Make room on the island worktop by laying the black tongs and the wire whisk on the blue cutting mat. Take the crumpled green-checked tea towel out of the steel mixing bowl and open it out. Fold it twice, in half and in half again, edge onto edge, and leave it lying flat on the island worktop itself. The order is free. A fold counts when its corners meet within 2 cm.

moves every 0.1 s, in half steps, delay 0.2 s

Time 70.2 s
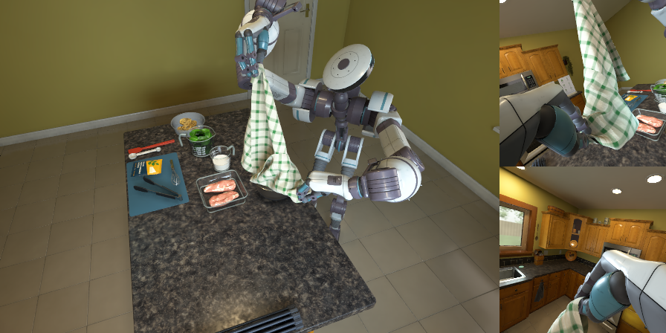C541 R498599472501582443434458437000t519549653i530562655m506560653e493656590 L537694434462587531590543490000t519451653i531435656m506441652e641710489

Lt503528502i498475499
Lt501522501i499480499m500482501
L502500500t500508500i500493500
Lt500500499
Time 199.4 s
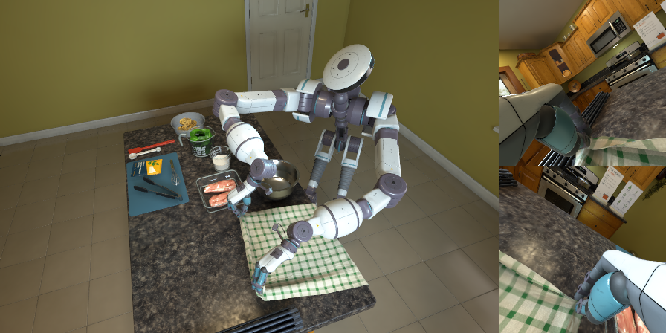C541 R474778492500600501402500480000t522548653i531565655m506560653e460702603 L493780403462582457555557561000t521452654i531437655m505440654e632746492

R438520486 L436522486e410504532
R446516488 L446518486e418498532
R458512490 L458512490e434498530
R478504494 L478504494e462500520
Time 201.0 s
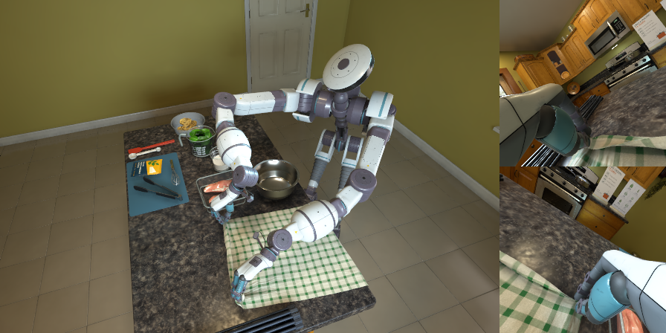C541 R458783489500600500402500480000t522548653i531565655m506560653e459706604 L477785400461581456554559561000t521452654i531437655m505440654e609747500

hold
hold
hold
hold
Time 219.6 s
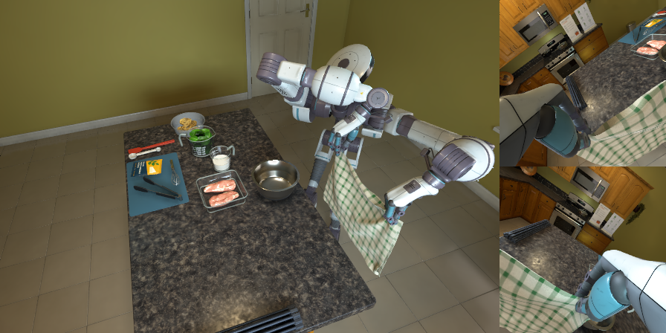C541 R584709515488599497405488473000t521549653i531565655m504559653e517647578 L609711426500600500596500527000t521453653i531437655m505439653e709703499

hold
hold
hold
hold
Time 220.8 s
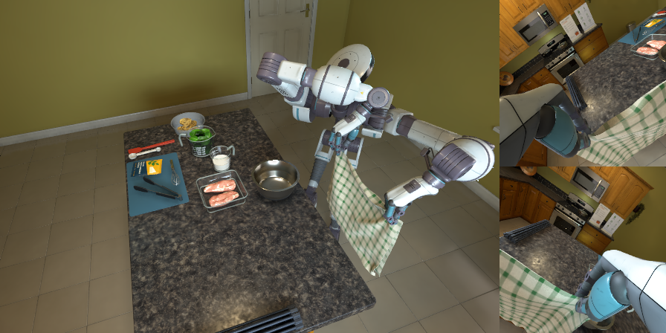C541 R584709516488599497405488473000t521549653i531565655m504559653e517647578 L609711426500600500596500527000t521453653i531437655m505439653e709703499

hold
hold
hold
hold
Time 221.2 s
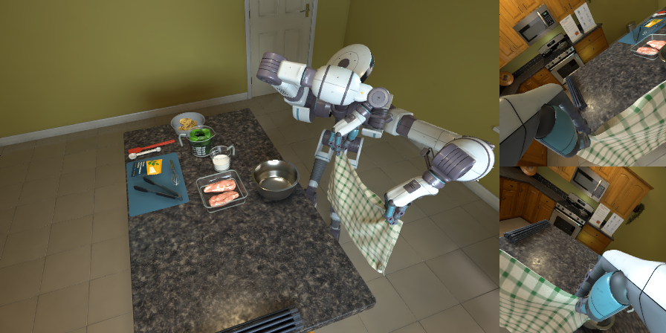C541 R584709516488599497405488473000t521549653i531565655m504559653e517647578 L609711426500600500596500527000t521453653i531437655m505439653e709703499

hold
hold
hold
hold
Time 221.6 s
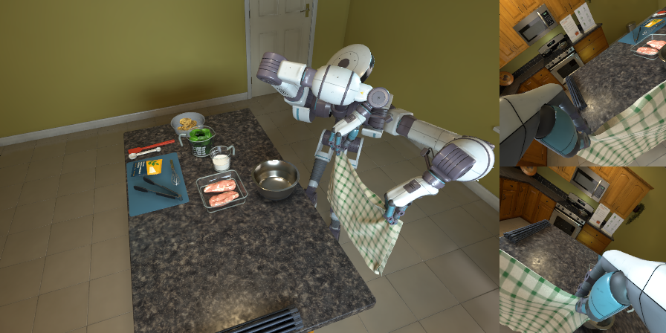C541 R584709516488599497405488473000t521549653i531565655m504559653e517647578 L609711426500600500596500527000t521453653i531437655m505439653e709703499

hold
hold
hold
hold
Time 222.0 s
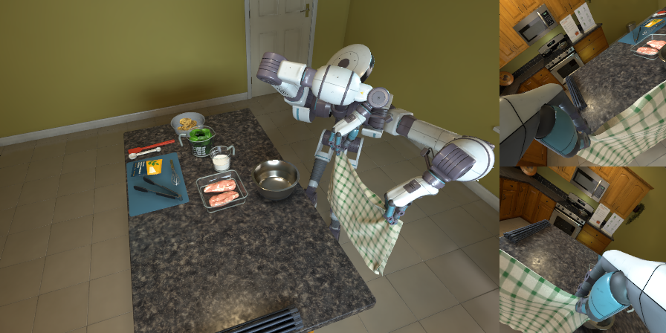C541 R584709516488599497405488473000t521549653i531565655m504559653e517647578 L609711426500600500596500527000t521453653i531437655m505439653e709703499

hold
hold
hold
hold
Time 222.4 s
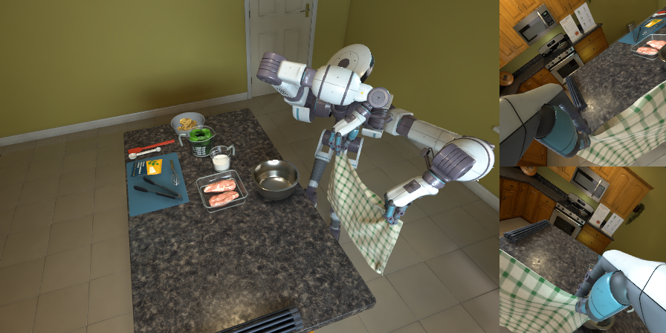C541 R584709516488599497405488473000t521549653i531565655m504559653e517647578 L609711426500600500596500527000t521453653i531437655m505439653e709703499

hold
hold
hold
hold
hold
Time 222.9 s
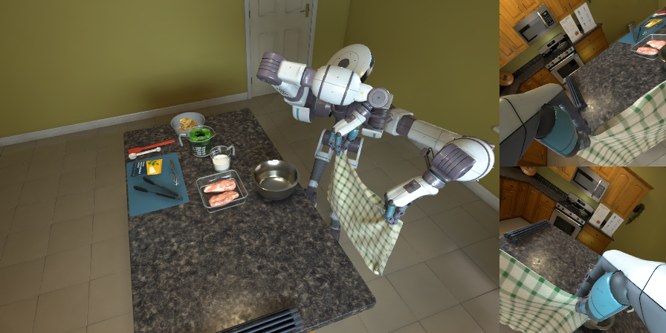C541 R584709516488599497405488473000t521549653i531565655m504559653e517647578 L609711426500600500596500527000t521453653i531437655m505439653e709703499

hold
hold
hold
R494518500 L496516500
R490540500 L490538498
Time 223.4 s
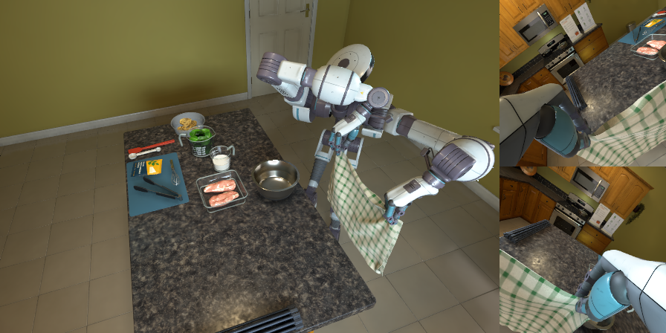C541 R584709516488599497405488473000t521549653i531565655m504559653e517647578 L609711426500600500596500527000t521453653i531437655m505439653e709703499

R482566496 L482566496
R472578492e476532486 L472580492e502528496
R450580486500500498500e456536496 L452580488e484524488
R428570482500500494500e436542506 L430568484e460518480
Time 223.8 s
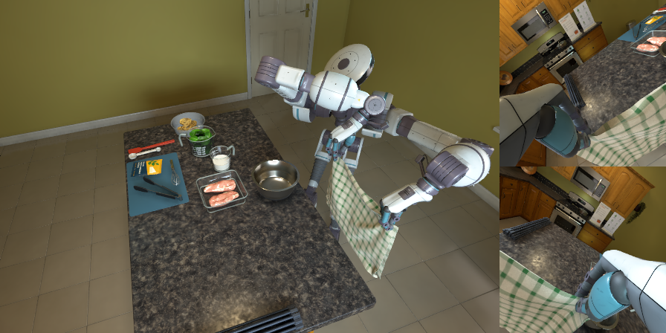C541 R579723515488599497405488473000t521549653i531565655m504559653e514652575 L605725425500600500596500527000t521453653i531437655m505439653e710708498

R406554480502500492500e420546520 L408550480e436510472
R396540476502500490500e416544532 L398538474e420504470
R394534472502500490500e416542540 L394530472e412502472
R396532472502500490500e422542542 L398532472
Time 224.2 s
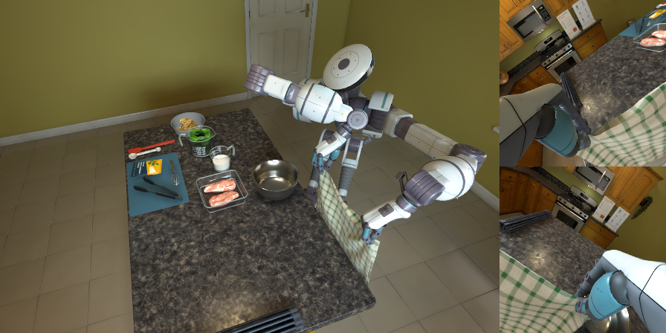C541 R560734510494600499404494472000t521549653i531565655m504559653e499661579 L586735420501600501596499527000t521453653i531437655m505439653e698711493

R400538474502500492500e428546540 L404540474498498502500
R406544474500500494500e438546534 L408546474496498504500
R414554476e448542528 L414552476496500508500
R418560476e458540522 L420558476496500512500
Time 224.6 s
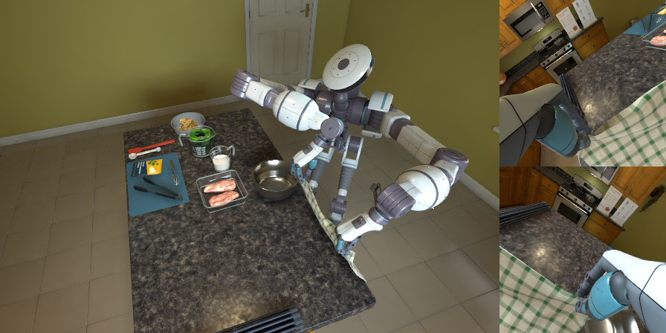C541 R540742504500600500404500472000t521549653i531565655m504559653e484670587 L566744415499600500596501528000t521453653i531437655m505439653e680713488

R424566478e464542516 L430566478494500516500
R430570480e466544514 L434570478494500516500
R434570480e470544510 L434572480494498516500
R432572480e472544510 L434574480494498514500
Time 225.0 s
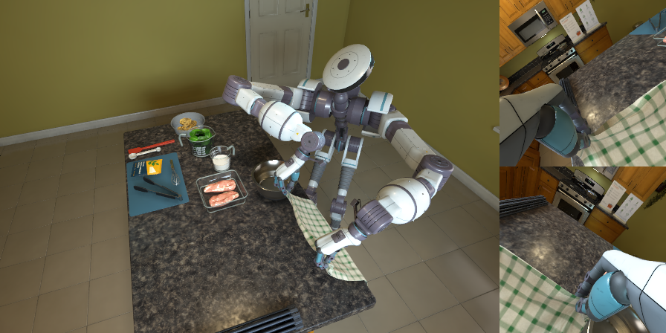C541 R524756500500600501404500472000t521549653i531565655m504559653e475679591 L550758410489599497596511527000t521453653i531437655m505439653e669721487

R432574480e474544510 L434574480494500514500
R432574480e476542510 L434574480496500514500
R434564480e478540510 L436566480496500514500
R438554482e482532510 L438556480494498514500
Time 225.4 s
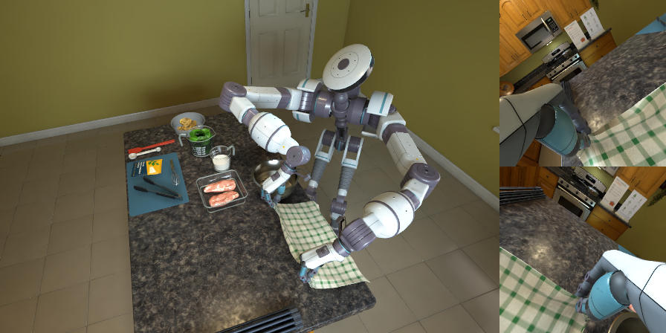C541 R510772496500600501404500472000t521549653i531565655m504559653e470689592 L536773406480598495594521527000t521453653i531437655m505439653e658731486

R440544484e482526514 L440546484
R442532484e486520512 L442532484498500504500
R442524482e488520510 L442522484
R444522482e490518508 L442522484
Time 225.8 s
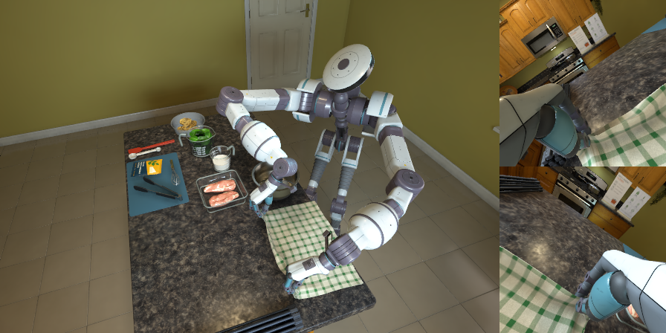C541 R497780492500600500404500472000t521549653i531565655m504559653e467694595 L523782402475597494593526527000t521453653i531437655m505439653e644738488

R452518486e490514510 L450518484
R460512490e492508510 L460514488
R478506494 L478506494
hold
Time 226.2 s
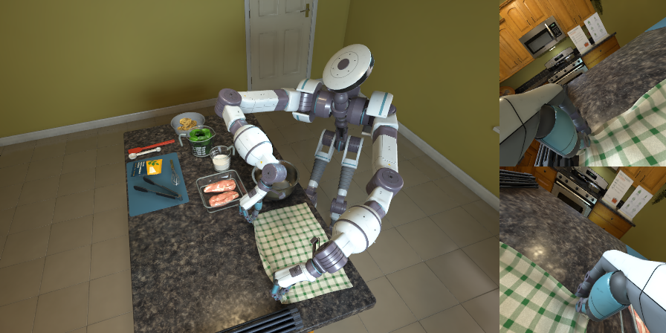C541 R488784489500600500404500472000t521549653i531565655m504559653e465697596 L514785400475597494593526527000t521453653i531437655m505439653e626738492

hold
L502500498
hold
R498500500 L498500500
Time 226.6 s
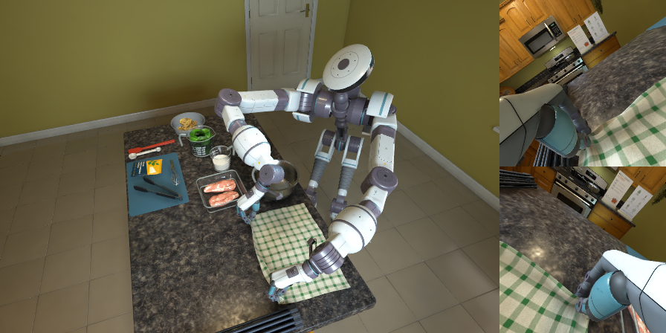C541 R487784489500600500404500472000t521549653i531565655m504559653e465698597 L513785400475597493593526527000t521453653i531437655m505439653e625738492

hold
hold
L502500500
hold
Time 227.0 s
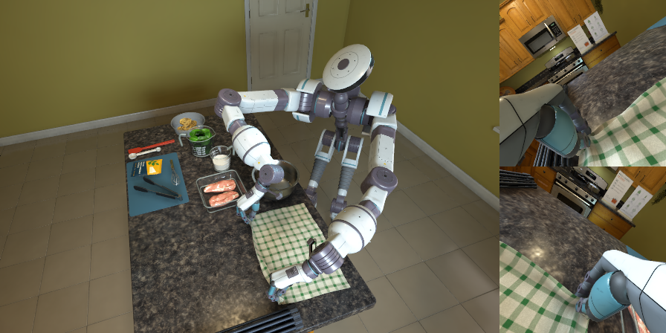C541 R487784489500600500404500472000t521549653i531565655m504559653e465698597 L513785400475597493593526527000t521453653i531437655m505439653e625738492

hold
L500500498
hold
L500500500
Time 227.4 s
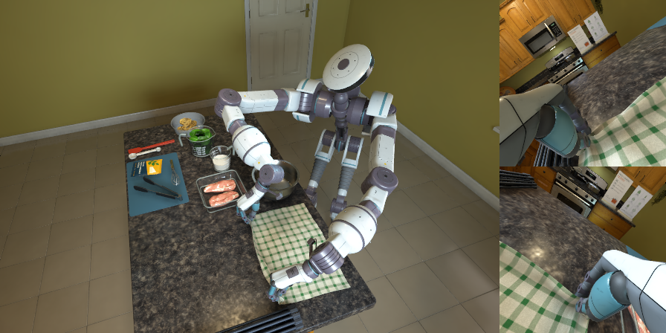C541 R487784489500600500404500472000t521549653i531565655m504559653e464698597 L513786399475597493593526527000t521453653i531437655m505439653e625738492

hold
Rt504533485i498478490m503493496 Lt504466485i498523489m501506496
Rt502513493i499495496m502505499 Lt502486494i499505497m500494500
Rt500490499i500516500m500520501 Lt501508499i500485500m500481501
Rt500480500i500519500m501525502 Lt500517500i500480500m500484500
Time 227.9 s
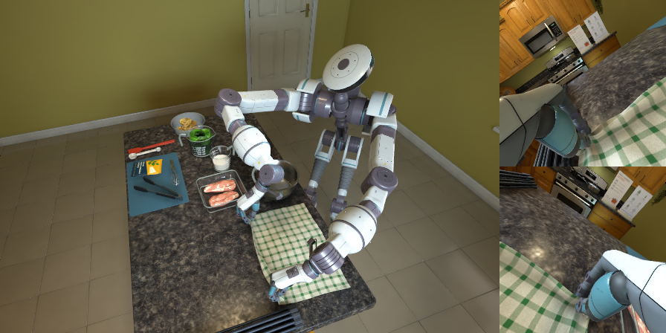C541 R487784489500600500404500472000t521550653i530566655m505561653e464698597 L513786399475597493593526527000t521452653i530435655m506438653e625738492

Rt500477501i500520500m501522501 Lt501521501i500477500m500482501
Rt500487501i500509500m501510500 Lt500512501i500488499
Rm500502500 Li500497499
Rt500501500i500499500m500499500
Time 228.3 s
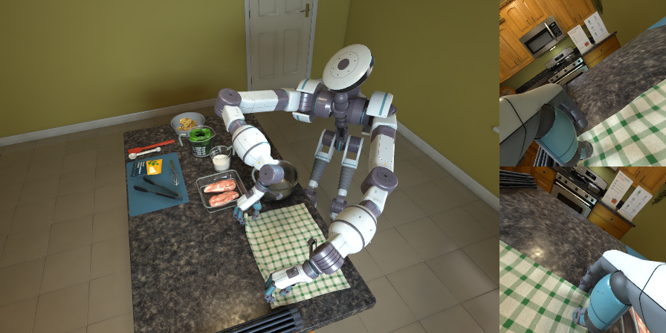C541 R487784489500600500404500472037t521529653i530587655m506587654e464698597 L513786399475597493593526527035t522470653i530413655m505416654e625738492

R492502498t500501500 L492500498500498502500t500499500
R478502494 L476502494498498508500
R462502490 L462502490496496512500
R454502486 L454504488494494514500
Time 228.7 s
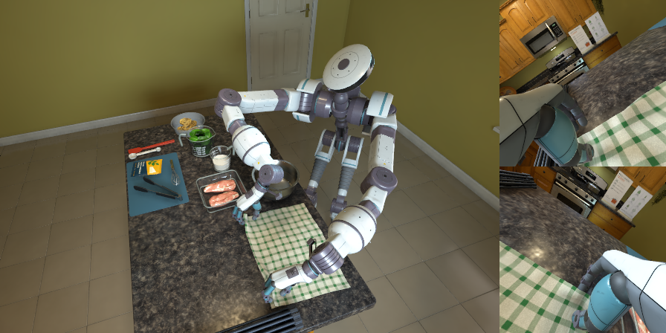C541 R485784489500600500404500472036t521530653i530586655m506586654e464698597 L511785399473596492592528528036t522470653i530414654m505414654e622738493

R458490488500498500500 L460486490494492512500
R472466492500494500500e496486514 L476462494498490506500
R488442494500492500500e498472518 L498434498500490502500
R500428494500490500500e502468514 L512422508500488498500
